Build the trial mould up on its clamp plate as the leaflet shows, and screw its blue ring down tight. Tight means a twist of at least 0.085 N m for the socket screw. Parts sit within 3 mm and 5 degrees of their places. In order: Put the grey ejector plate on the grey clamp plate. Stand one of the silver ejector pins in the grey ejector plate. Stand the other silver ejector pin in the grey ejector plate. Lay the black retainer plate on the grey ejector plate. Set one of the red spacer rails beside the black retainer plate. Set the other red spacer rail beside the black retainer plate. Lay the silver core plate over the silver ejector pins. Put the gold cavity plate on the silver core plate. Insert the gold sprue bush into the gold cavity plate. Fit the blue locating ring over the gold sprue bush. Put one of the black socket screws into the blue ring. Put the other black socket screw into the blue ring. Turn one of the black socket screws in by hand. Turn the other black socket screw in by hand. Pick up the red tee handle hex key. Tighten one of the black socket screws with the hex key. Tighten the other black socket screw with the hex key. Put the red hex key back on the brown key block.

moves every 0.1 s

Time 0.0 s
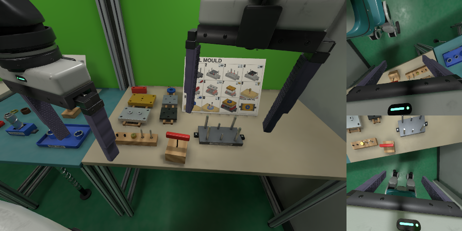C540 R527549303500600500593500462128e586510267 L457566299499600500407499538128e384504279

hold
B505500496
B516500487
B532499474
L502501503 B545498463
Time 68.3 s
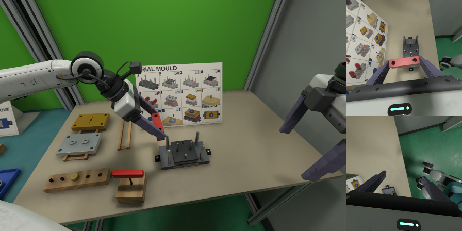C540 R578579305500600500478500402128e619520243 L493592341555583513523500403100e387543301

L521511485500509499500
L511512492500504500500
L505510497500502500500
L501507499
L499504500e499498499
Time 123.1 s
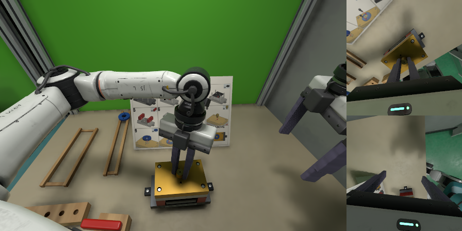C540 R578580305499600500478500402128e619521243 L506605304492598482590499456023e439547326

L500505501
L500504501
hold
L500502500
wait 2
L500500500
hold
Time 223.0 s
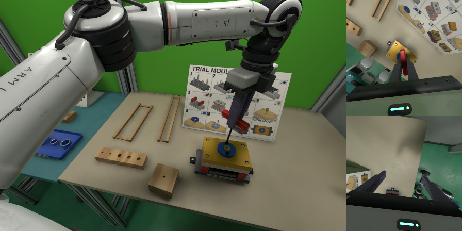C540 R620578294500600500478500402128e630526221 L548580331500600501589499546017e475517315

L500504499499555500500
L500501500499555500500
L500501499499555500500
L500501499499555500500
L500501499500555500500
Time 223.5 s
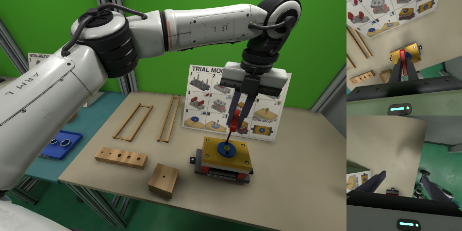C540 R620578294499600500478500402128e629526221 L548581331501600500585499447017e475521316

L500501499500555500500
L500501499499555501500
L500502499499555501500
L499502499499555500500
L499502499499555500500
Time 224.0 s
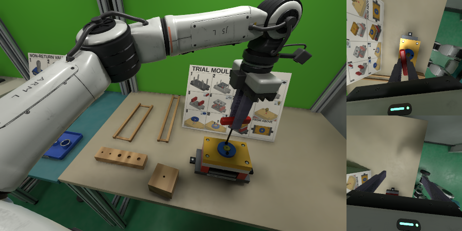C540 R620578294499600500478500402128e629526221 L549581331501600500498500400017e475524317

L499502500499555500500
L499502499500555501500
L499502499500554501500
L499502500500554501500
L499502500500555501500
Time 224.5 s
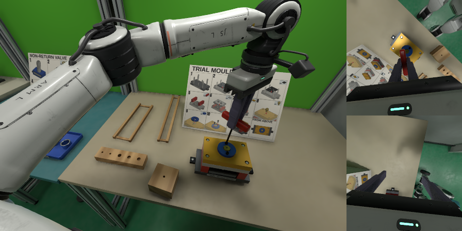C540 R620578294499600500478500402128e629526221 L549581331500600499413500451017e475526318

L499502500500555501500
L499501500500555501500
L499501501500555501500
L499501501500555501500
L499501500500554501500
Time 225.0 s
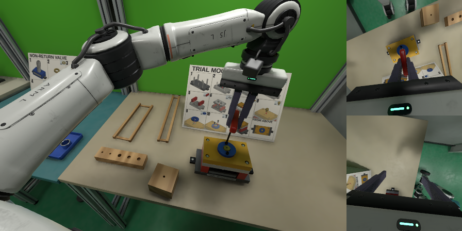C540 R620578294499600500478500402128e629526221 L549581330499600500414500550017e475527318

L500501500500552500500
L500501500500541500500
L500501500500527500500
L500501500500514501500
hold
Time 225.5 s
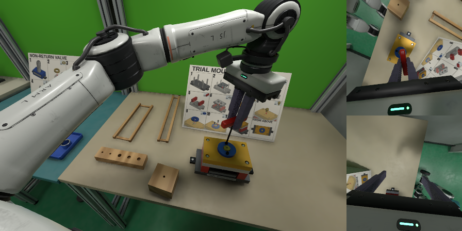C540 R620578294500600500478500402128e630526221 L548581330499600501462499592017e476528318

hold
hold
L499499501499497500500
L499497501499495500500
L499494500500496500500
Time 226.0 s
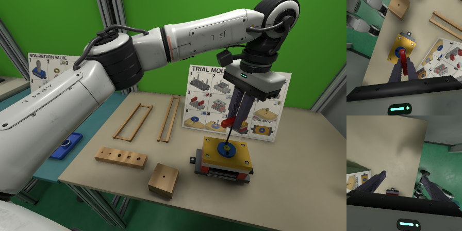C540 R620578294499600500478500402128e629526221 L548580330499600500459500591017e476528318

L499493499501496500500
L500495499500487500500
L501498500500475500500
L501500500500460500500
L500500500500448500500e498494499
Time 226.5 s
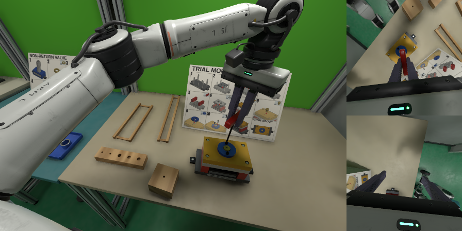C540 R620578294499600500478500402128e629526221 L548579330499600500428499569017e476527318

L500500500500443500500
L500500500500442500500
L500500500500442499500
L500499500500442499500
L500500499500442500500
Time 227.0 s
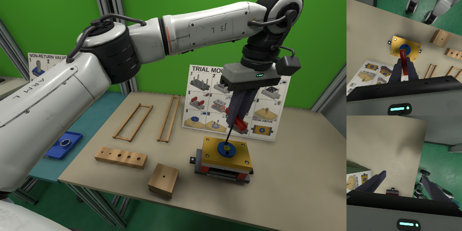C540 R620577294499600500478500402128e629526221 L549578331500600500405500468017e475524317

L500500499500442500500
L501500500500442500500
L500500501500442500500
L500500500500442500500
L501499500500442499500
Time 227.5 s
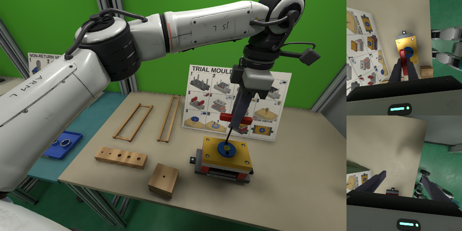C540 R620577294500600500478500402128e629526221 L548579331500600499485500401017e475522317

L501499500500442499500
L500500500500442500500
L499500500500442500500
L500499501500442500500
L500499501500441500500e501491497
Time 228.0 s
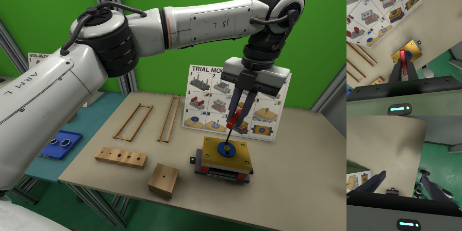C540 R620577294499600500478500402128e629526221 L548578331501600500581499442017e475520316

L500500500500441500500
L500501500500442500500
L499502500500442500500
L499501500500442500500
L499500500500442500500
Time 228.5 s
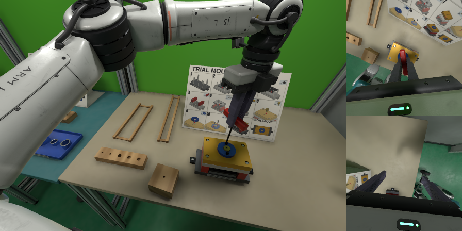C540 R620578294499600500478500402128e630526221 L547579331500600501589499546017e475517315

L500499500500442500500
L500500500499444500500
L500501500499454500500
L500500500500467500500
L500500500500482500500
